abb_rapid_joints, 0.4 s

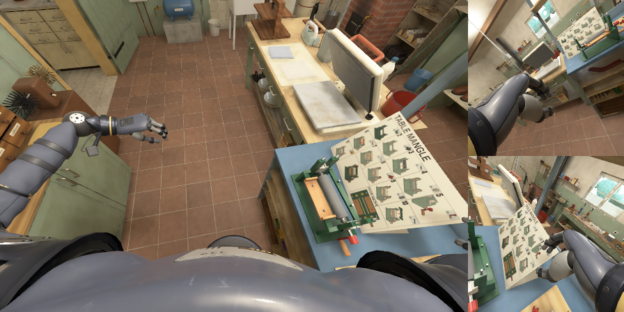R joints -48 11 80 135 70 -64 1, 202 -541 318, 36 0 -93, 77 -57 29, 40, tips 15 19 124, 24 75 125, 6 75 125, -10 40 66, -21 39 60. L joints 10 62 -15 95 121 -58 -73, 482 301 251, 17 -40 -90, -37 82 -43, 20, tips 15 -30 125, 24 -64 126, 7 -64 126, -10 -40 66, -22 -39 59. Torso joints 911. Base. Camera 119 5 747, 52 3 -85, 6 -100 0
T_ROB_R: MoveAbsJ [-47.8,11.1,79.9,134.8,70.5,-63.8,1.2], vmax, fine, tool0;
T_ROB_R: g_MoveTo 40.3;
T_ROB_R: Set_thumb [14.8,19.2,124.4];
T_ROB_R: Set_index [23.7,74.6,125.2];
T_ROB_R: Set_middle [6.2,74.5,125.2];
T_ROB_R: Set_ring [-9.7,39.8,65.9];
T_ROB_R: Set_little [-21.0,39.0,59.6];
T_ROB_L: MoveAbsJ [9.7,62.1,-15.1,95.2,120.5,-58.3,-73.0], vmax, fine, tool0;
T_ROB_L: g_MoveTo 19.5;
T_ROB_L: Set_thumb [14.6,-29.6,124.6];
T_ROB_L: Set_index [23.9,-64.1,125.6];
T_ROB_L: Set_middle [6.7,-64.3,125.8];
T_ROB_L: Set_ring [-9.8,-40.5,66.0];
T_ROB_L: Set_little [-21.5,-39.2,59.4];
Set_torso [910.6];
Set_base [0.0,0.0,0.0];

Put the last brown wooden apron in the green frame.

T_ROB_R: MoveAbsJ [-47.7,11.0,79.9,135.0,69.9,-63.9,1.8], vmax, fine, tool0;
T_ROB_R: g_MoveTo 40.2;
T_ROB_R: Set_thumb [14.8,19.3,124.5];
T_ROB_R: Set_middle [6.3,74.6,125.2];
T_ROB_R: Set_ring [-9.8,39.7,65.7];
T_ROB_R: Set_little [-20.8,38.9,59.6];
T_ROB_L: MoveAbsJ [9.9,62.0,-15.3,95.1,120.4,-58.2,-72.9], vmax, fine, tool0;
T_ROB_L: g_MoveTo 19.8;
T_ROB_L: Set_thumb [14.6,-29.1,124.5];
T_ROB_L: Set_index [23.9,-64.5,125.6];
T_ROB_L: Set_middle [6.7,-64.7,125.7];
T_ROB_L: Set_ring [-9.8,-40.2,65.3];
T_ROB_L: Set_little [-21.1,-39.0,59.4];
Set_base [0.0,0.0,-13.3];
